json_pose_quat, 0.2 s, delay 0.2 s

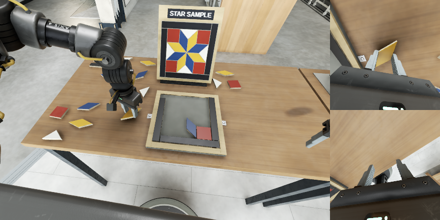R 380 -450 86, 0 1 -100, -39 -92 0, 62. L 476 204 30, 1 0 -100, 38 92 0, 37. Base. Head 8 52. Camera 125 10 523, 61 9 -79, 14 -99 0
{"right": {"position": [0.380, -0.450, 0.086], "rotation": [0.003, -0.980, 0.199, 0.002], "gripper": 0.062}, "left": {"position": [0.476, 0.204, 0.030], "rotation": [0.003, 0.194, 0.981, -0.001], "gripper": 0.037}, "base": [0.000, 0.000, 0.000], "head": [0.140, 0.907]}

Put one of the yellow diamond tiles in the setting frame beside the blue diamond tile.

{"right": {"position": [0.380, -0.451, 0.086]}, "left": {"position": [0.477, 0.189, 0.057], "rotation": [0.004, 0.242, 0.970, -0.002], "gripper": 0.034}}
